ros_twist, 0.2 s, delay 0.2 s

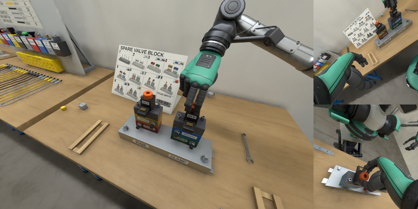R 409 -153 222, 0 1 -100, -74 67 1, 23, tips 14 29 124, 24 66 126, 6 68 125, -10 42 56, -22 42 51. L 269 330 302, -1 0 -100, -86 50 1, 55, tips 15 -12 124, 24 -81 125, 6 -82 126, -9 -40 66, -22 -39 59. Base. Camera 184 -10 426, 75 -10 -65, -11 -99 2

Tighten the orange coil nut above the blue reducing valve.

right_twist: {linear: {x: -0.003, y: 0.004, z: 0.000}, angular: {x: 0.00, y: 0.03, z: -0.83}}
right_gripper: {position: 0.008}
right_thumb: {thumb_x: 0.000, thumb_y: 0.005, thumb_z: -0.005}
right_index: {index_x: 0.000, index_y: -0.006, index_z: 0.000}
right_middle: {middle_x: 0.000, middle_y: 0.000, middle_z: 0.000}
right_ring: {ring_x: 0.000, ring_y: 0.000, ring_z: 0.000}
right_little: {little_x: 0.000, little_y: 0.000, little_z: 0.000}
left_twist: {linear: {x: 0.000, y: 0.000, z: 0.000}, angular: {x: 0.00, y: 0.00, z: 0.00}}
left_gripper: {position: 0.055}
left_thumb: {thumb_x: 0.000, thumb_y: 0.000, thumb_z: 0.000}
left_index: {index_x: 0.000, index_y: 0.000, index_z: 0.000}
left_middle: {middle_x: 0.000, middle_y: 0.000, middle_z: 0.000}
left_ring: {ring_x: 0.000, ring_y: 0.000, ring_z: 0.000}
left_little: {little_x: 0.000, little_y: 0.000, little_z: 0.000}
cmd_vel: {linear: {x: 0.000, y: 0.000}, angular: {z: 0.00}}
